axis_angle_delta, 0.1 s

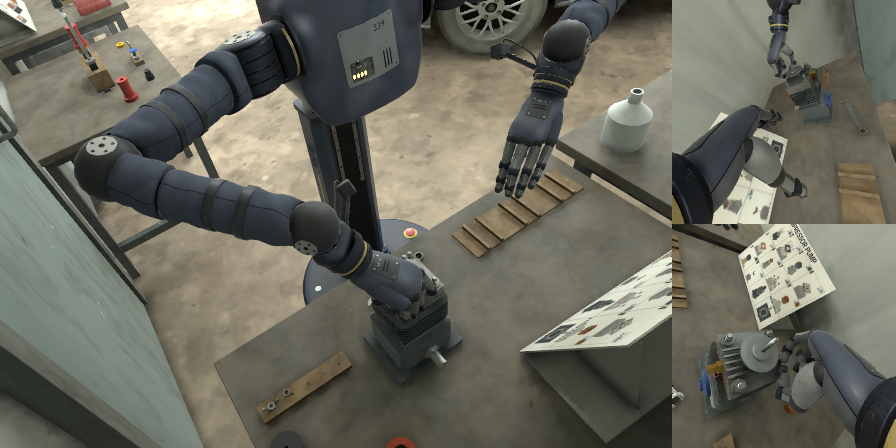R 524 -234 206, 0 1 -100, 71 71 0, 5, tips 14 33 106, 24 61 109, 6 44 70, -10 41 62, -22 41 56. L 440 75 248, 3 -19 -98, -47 87 -18, 96, tips 15 14 122, 21 -109 123, 4 -109 124, -13 -109 121, -28 -107 100. Base. Camera 896 -456 894, -63 25 -74, 52 84 -16

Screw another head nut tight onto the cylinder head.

right position: 0.0 0.0 0.0; gripper: 0.0; thumb: -0.6 0.4 -0.1; index: 0.5 -0.5 -0.1; middle: 0.0 0.0 0.0; ring: 0.0 0.0 0.0; little: 0.0 0.0 0.0
left position: 0.0 0.0 0.0; thumb: 0.0 0.0 0.0; index: 0.0 0.0 0.0; ring: 0.0 0.0 0.0; little: 0.0 0.0 -0.1
base: 0.0 0.0 0.0
